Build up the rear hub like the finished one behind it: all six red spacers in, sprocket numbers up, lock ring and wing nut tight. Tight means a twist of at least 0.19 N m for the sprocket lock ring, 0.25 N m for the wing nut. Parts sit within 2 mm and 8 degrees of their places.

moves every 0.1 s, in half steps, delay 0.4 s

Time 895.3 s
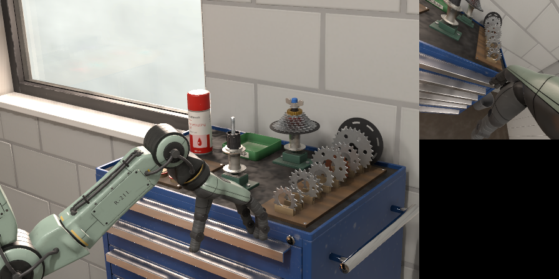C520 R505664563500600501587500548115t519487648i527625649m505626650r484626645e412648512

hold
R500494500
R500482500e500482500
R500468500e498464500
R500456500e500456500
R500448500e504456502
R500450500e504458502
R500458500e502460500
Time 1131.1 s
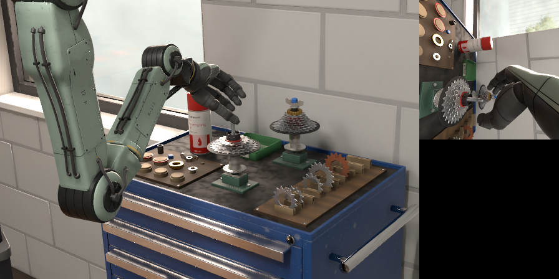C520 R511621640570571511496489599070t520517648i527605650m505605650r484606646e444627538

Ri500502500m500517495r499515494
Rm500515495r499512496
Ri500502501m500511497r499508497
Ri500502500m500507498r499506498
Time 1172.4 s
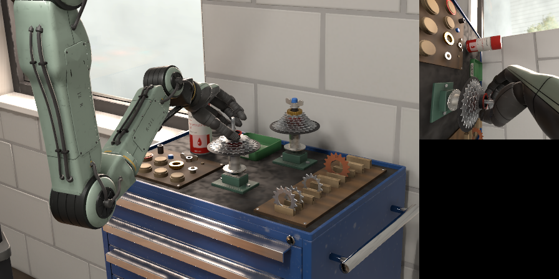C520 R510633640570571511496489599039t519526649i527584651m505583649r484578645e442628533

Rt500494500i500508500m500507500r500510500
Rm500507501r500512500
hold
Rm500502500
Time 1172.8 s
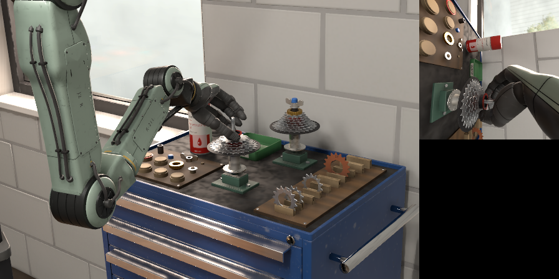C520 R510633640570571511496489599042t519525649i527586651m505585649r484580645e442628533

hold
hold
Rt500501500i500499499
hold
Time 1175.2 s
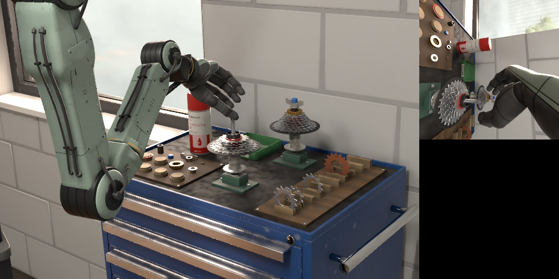C520 R510619641570571511496489599067t519520649i528606650m505606651r484607646e445627540

Rm500517496r499516495
Rm500517495r499515494
Rm500516495r499512496
Rm500512496r499508497
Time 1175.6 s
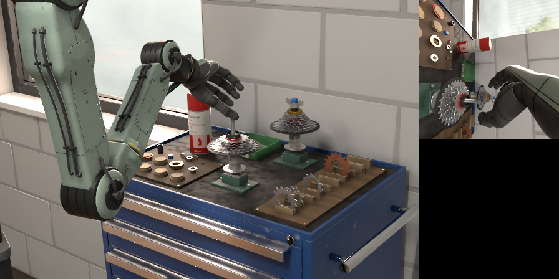C520 R510619641570571511496489599082t519520649i528612650m505628650r482629642e445627540

Rm500509497r499506498
R502500498500500502500m500507498r500506498
R504500496502504504500m500506498r500505498
R507498493505508505500m500505498r500505498
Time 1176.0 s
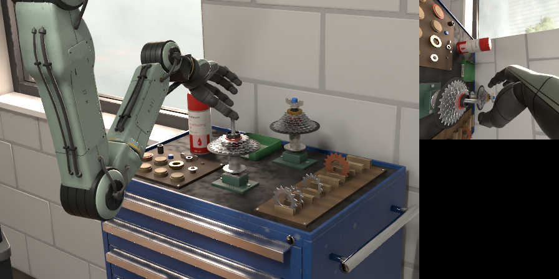C520 R510619641570571511496489599092t519520649i528612650m505650644r481646637e445627540

R509494489505514509500m500504499
R511492487508518513500m500503499
R512490484510522515500
R516490482510524517500
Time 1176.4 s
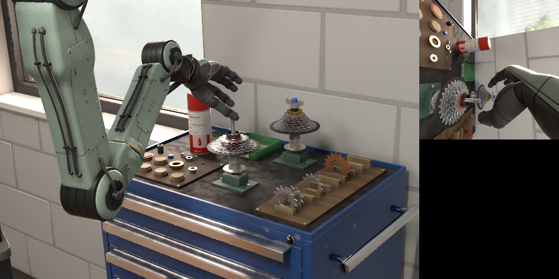C520 R510619640569572510498488599096t519520649i528612650m505657641r481652634e445627540

R516492480510524519500
R514492480510526517500
R514494478510526517500
R512496479510524517500
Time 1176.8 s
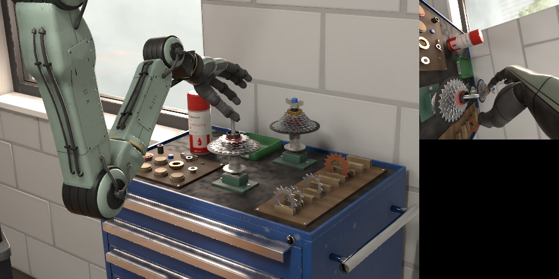C520 R513617636562578506514482597098t519520649i528612650m505661640r481655633e446627541

R514496478510524515500
R516494478512526515500
R518496478512526515500
R517500476512526513500
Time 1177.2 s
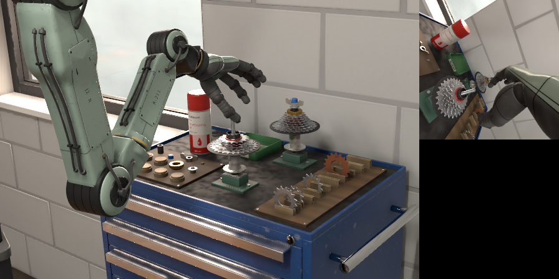C520 R515616632551586502536477591098t519520649i528612650m505661640r481655633e447626543

R517502476512526513500
R515502474512526513500
R517502474514528513500
R517504474513528511500
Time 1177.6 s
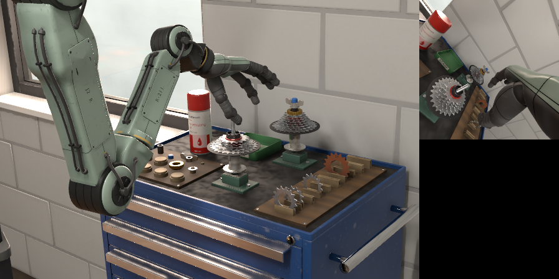C520 R518616627541591501555474579098t519520649i528612650m505661640r481655633e448626544

R517506472513526511500
R517506472513526511500
R517508472513526509500
R515512472513526509500
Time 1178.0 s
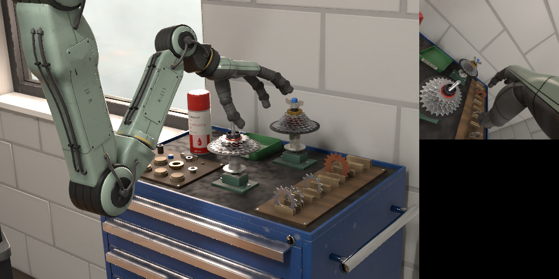C520 R522617621532595503573473563098t519520649i528612650m505661640r481655633e449626543

R515512472513528509500
R515512474513528509500
R513514474513526507500
R513514474515528506500
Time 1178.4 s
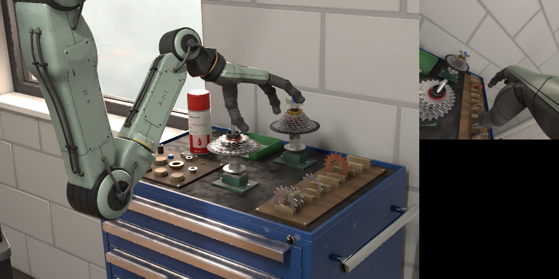C520 R525618615526596508586473543098t519520649i528612650m505661640r481655633e448627540

R513516474515528506500
R511518477515526504500
R512518479515528504500
R512520480515528504500
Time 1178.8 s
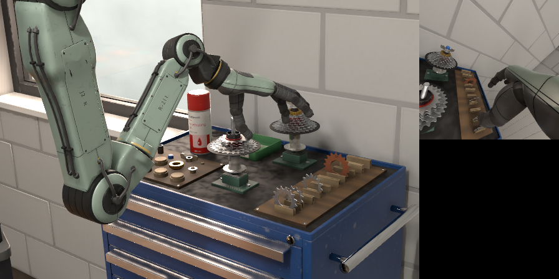C520 R528621609522596514595475521098t519520649i528612650m505661640r481655633e447627538

R512520480514528502500
R510520481514528502500
R508520481514526500500
R508520481516526500500
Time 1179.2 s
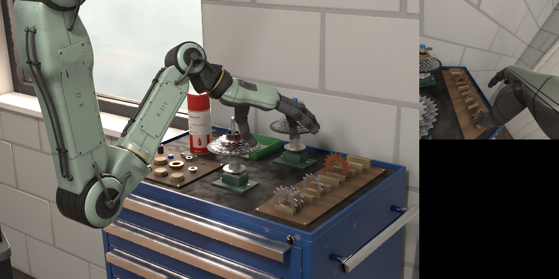C520 R531626604522595522597478494098t519520649i528612650m505661640r481655633e444627534

R506520483516528500500
R506522485516528500500
R505524489516528500500
R505524489514528500500
